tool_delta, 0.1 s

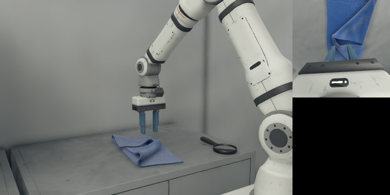R 9 261 1027, 1 100 0, -88 1 -47, 38. Camera 337, 0 14 99, 100 1 0

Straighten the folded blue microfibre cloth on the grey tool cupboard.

R484551501500500485500
